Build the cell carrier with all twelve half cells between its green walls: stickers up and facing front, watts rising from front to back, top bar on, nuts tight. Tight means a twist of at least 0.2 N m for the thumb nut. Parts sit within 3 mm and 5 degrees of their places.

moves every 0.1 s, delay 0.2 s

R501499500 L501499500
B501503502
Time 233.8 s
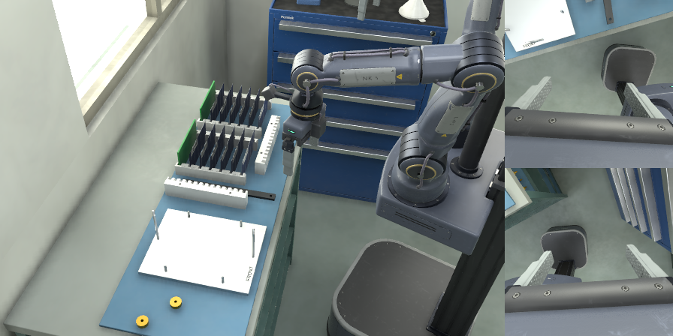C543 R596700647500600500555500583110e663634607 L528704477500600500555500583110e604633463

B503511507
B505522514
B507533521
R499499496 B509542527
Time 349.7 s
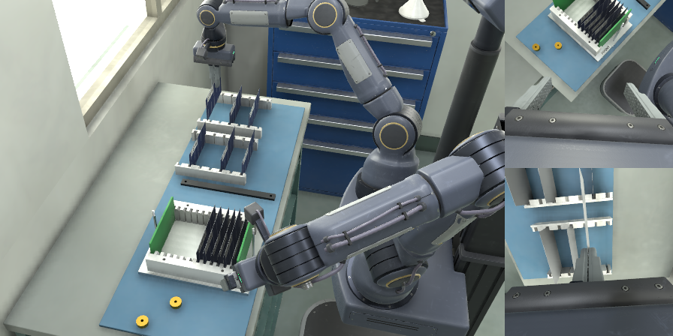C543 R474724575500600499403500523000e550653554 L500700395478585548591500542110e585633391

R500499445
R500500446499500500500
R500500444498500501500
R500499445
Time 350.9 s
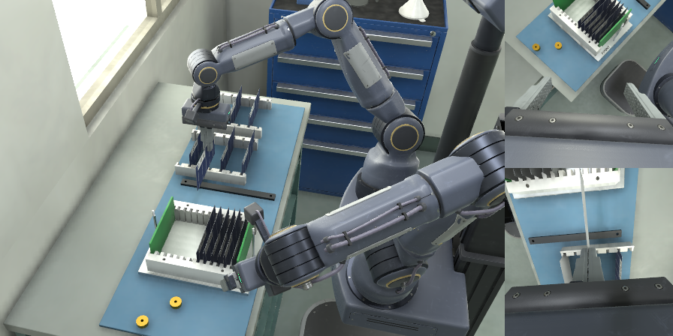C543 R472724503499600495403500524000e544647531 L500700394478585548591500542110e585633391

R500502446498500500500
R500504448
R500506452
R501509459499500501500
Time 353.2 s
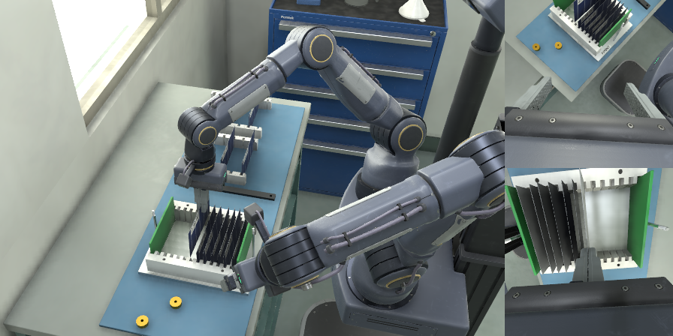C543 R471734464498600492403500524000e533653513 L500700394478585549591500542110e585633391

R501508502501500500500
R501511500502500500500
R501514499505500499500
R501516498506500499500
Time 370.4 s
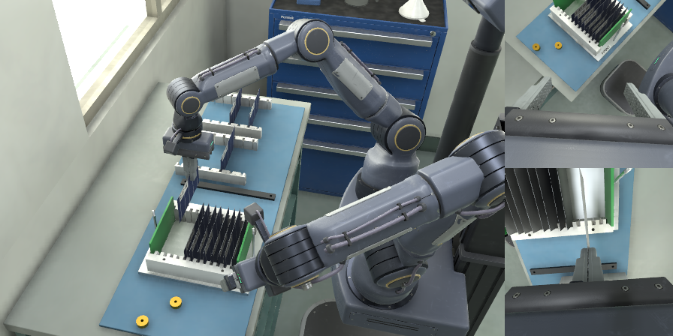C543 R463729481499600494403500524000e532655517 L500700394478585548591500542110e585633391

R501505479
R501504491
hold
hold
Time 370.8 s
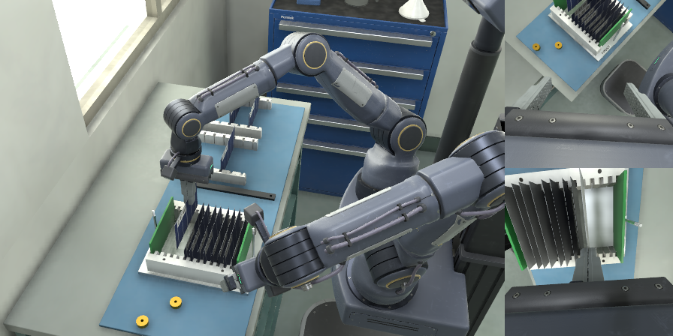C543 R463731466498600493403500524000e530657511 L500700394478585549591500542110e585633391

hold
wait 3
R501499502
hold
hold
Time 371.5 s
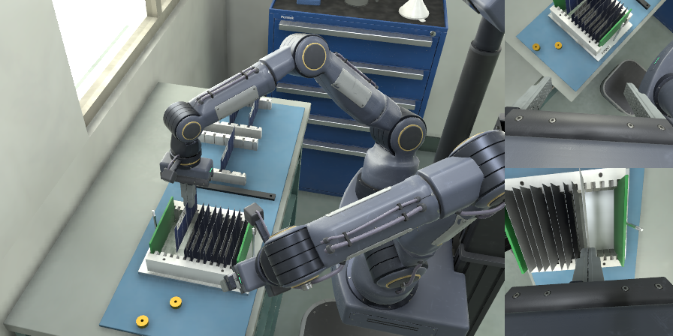C543 R463731466498600492403500524000e530657511 L500700394478585549591500542110e585633391

hold
R502503501
R502506501
R501507501
R501507501
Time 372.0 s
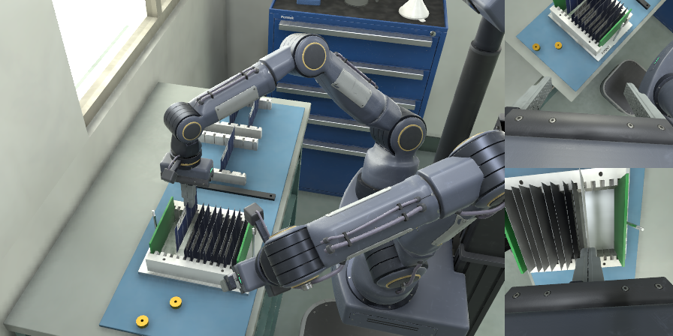C543 R463733466498600492403500524000e530657511 L500700394478585549591500542110e585633391

R502507502
R502507503
R501508502501500500500
R501510500503500499500
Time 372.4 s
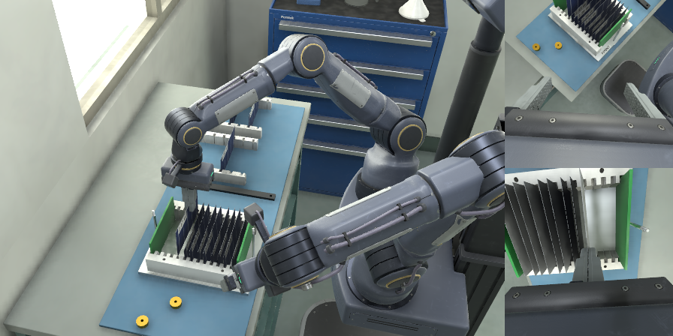C543 R463736467498600492403500524000e529658511 L500700394478585549591500542110e585633391

R500514498505500499500
R500517498506500499500
R501516499504500499500
R501513499
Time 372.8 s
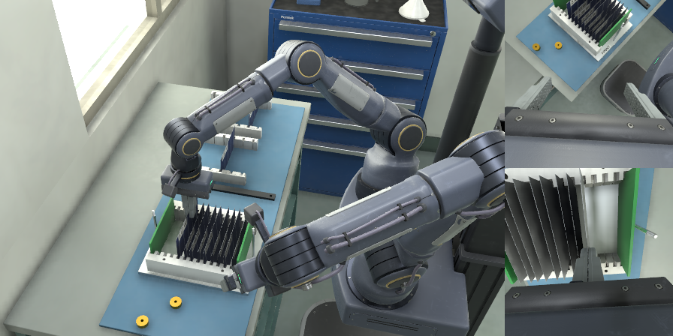C543 R463742466500600499403500524000e527661507 L500700394478585549591500542110e585633391

R501508500
hold
hold
R502499501500500500510
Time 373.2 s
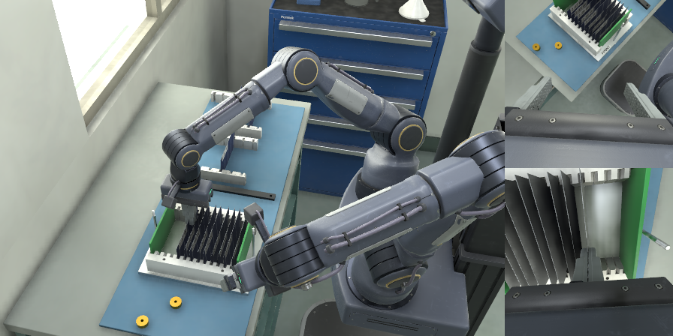C543 R463746466500600500403500524000e525663506 L500700394478585549591500542110e585633391

R502499501500500500508
hold
hold
hold
hold
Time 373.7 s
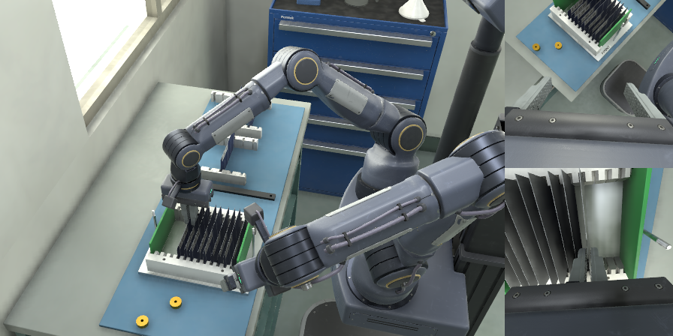C543 R463746466500600500403500524006e526663506 L500700394478585549591500542110e585633391

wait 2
R501491501
R501481501
R501467501
R502458505500500500514
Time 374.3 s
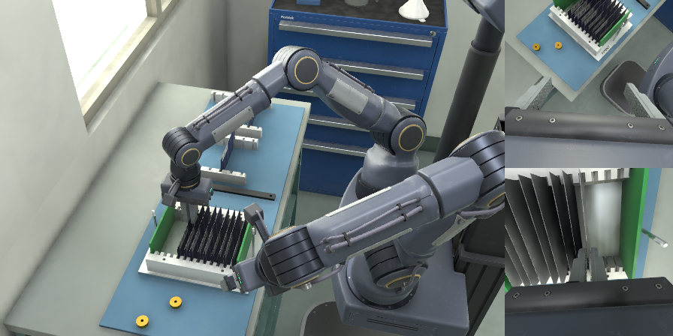C543 R463742466500600500403500524006e526661506 L500700394478585549591500542110e585633391

R504464518
R507479532
R509491545
R511497552
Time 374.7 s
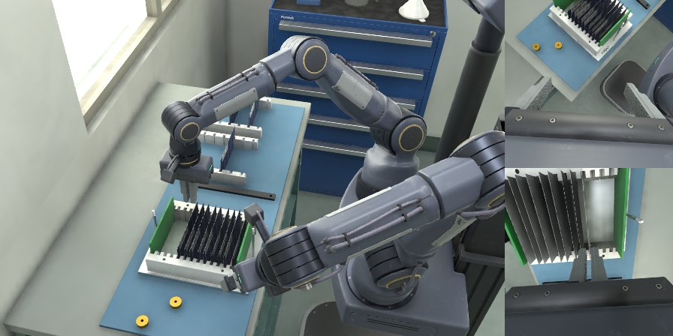C543 R464728473500600500403500524019e531655511 L500700394478585549591500542110e585633391

R511499555
R511499555
R511499555
R512499556
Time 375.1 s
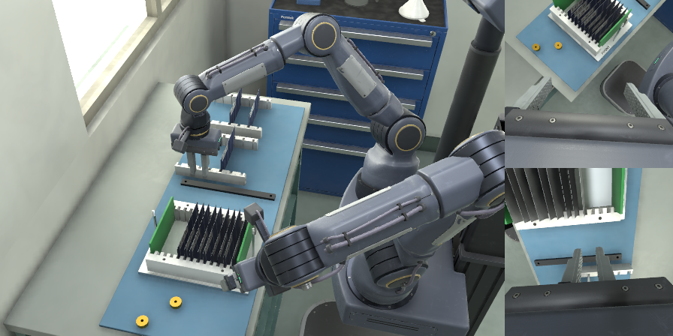C543 R469728495500600500403500524020e539649525 L500700394478585549591500542110e585633391

R512500555
R511500554
R511499555
R511499555
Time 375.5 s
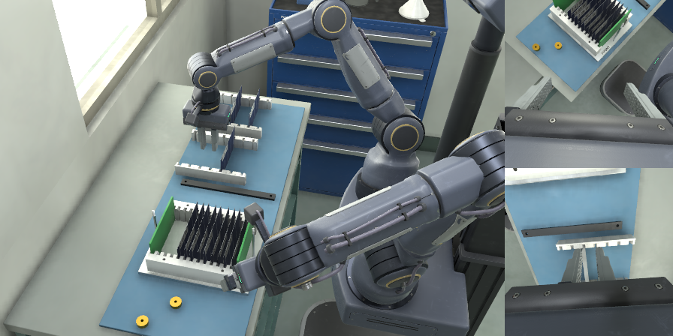C543 R474728519500600500403500524020e547646537 L500700394478585549591500542110e585633391

R511500554
R511499554
R511499555
R511499553
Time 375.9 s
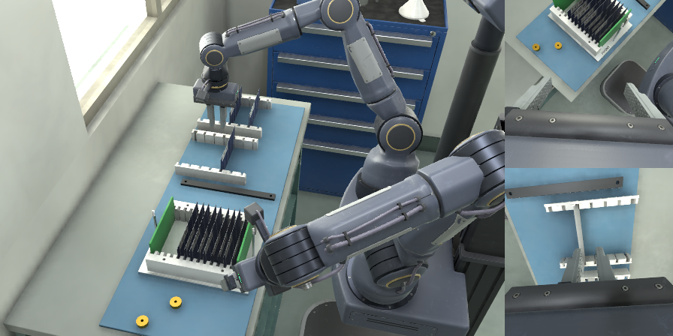C543 R479728543500600500403500524020e553646546 L500700394478585549591500542110e585633391

R512500555
R511499555
R511499555
R511500555
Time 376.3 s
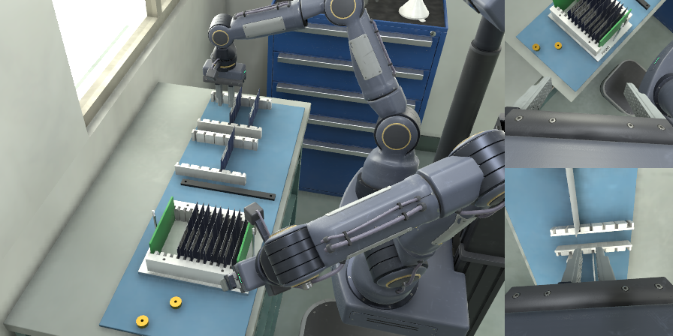C543 R483728567500600500403500524020e557647553 L500700394478585549591500542110e585633391

R511500553
R511501552
R509510542
R506522528
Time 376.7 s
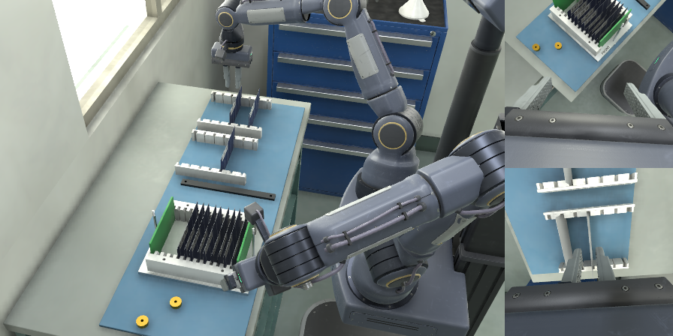C543 R488728590500600500403500524020e558652560 L500700395478585549591500542110e585633391

R503536514
R501544504
R501538500
R501524499
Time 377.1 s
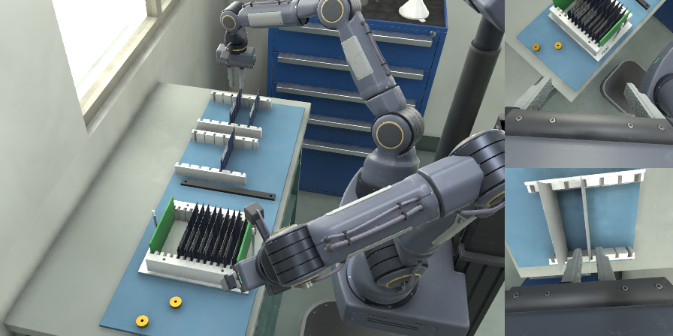C543 R490743598501600500403501524020e555658565 L500700395478585548591500542110e585633391

R501511500
hold
R501499499
R501499499500500501480
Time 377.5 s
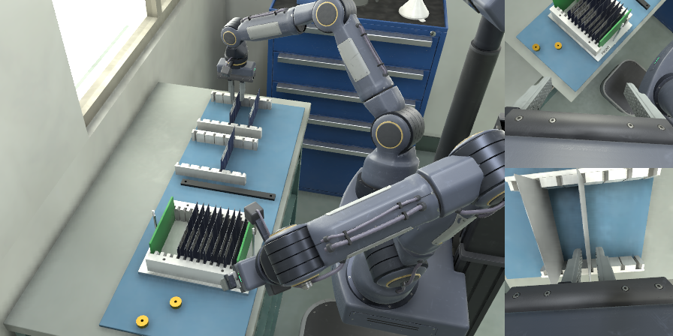C543 R490749598500600500403500524020e554660566 L500700395478585548591500542110e585633391

hold
hold
hold
hold
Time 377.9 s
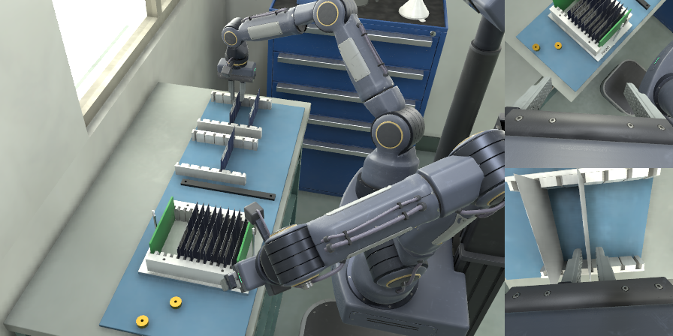C543 R490749598500600500403500524018e554659566 L500700395478585548591500542110e585633391

hold
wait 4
R500499498
hold
hold
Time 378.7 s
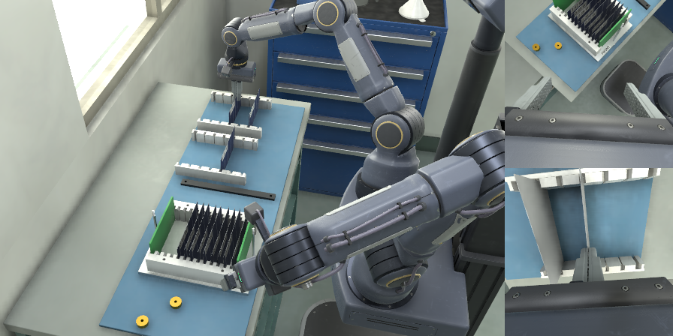C543 R490749598500600500403500524000e554659566 L500700395478585548591500542110e585633391

hold
R501491499
R501480499
R501464499
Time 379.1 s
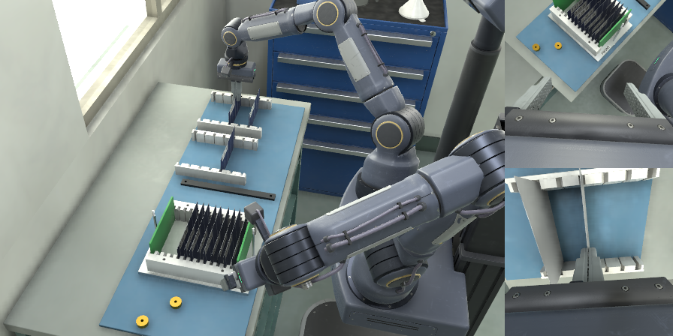C543 R490749598500600500403500524000e555659565 L500700395478585548591500542110e585633391

R501455497
R498460485
R495475471
R491488458499500500500
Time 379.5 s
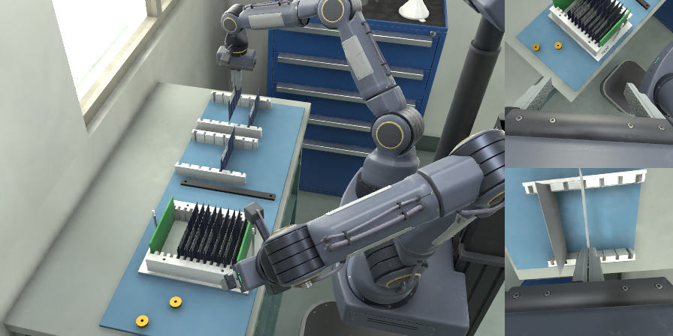C543 R490734596499600500403499524000e558653562 L500700395478585548591500542110e585633391

R490496449
R489499444499500500500
R489500445499500500500
R489499444
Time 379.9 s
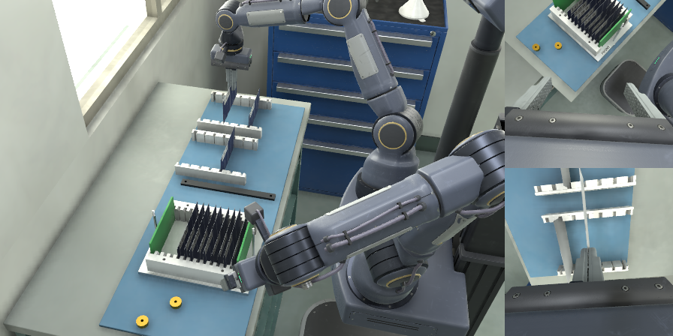C543 R485729578499600499403500524000e558649556 L500700395478585548591500542110e585633391

R489499446499500500500
R489499445498500500500
R489500444
R489500444498500501500
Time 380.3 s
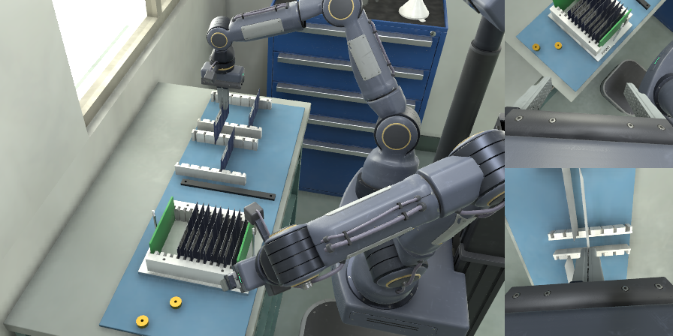C543 R479729554499600498403500524000e554647549 L500700394478585548591500542110e585633391

R489499445
R489499446
R489499445499500500500
R489499445
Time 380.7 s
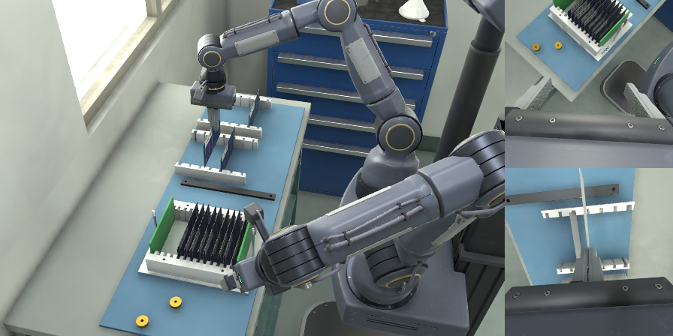C543 R474729530499600496403500524000e548647541 L500700394478585548591500542110e585633391

R489499444498500501500
R489499445
R489499446
R489500445499499500500
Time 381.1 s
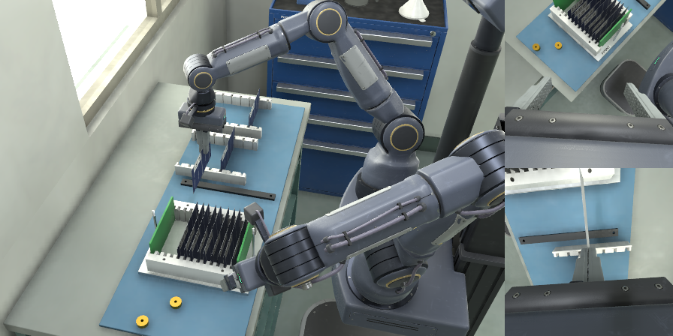C543 R468729506498600494403500524000e540650531 L500700394478585548591500542110e585633391

R490500446
R490500447498500501500
R490501450
R493503464
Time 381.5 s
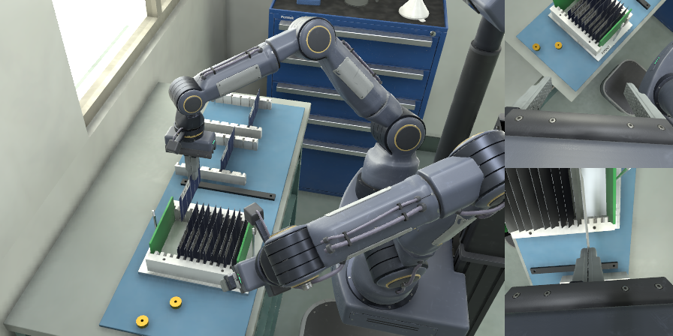C543 R463729482499600493403500523000e532655517 L500700394478585548591500542110e585633391

R496505477
R499503491
hold
R501499501
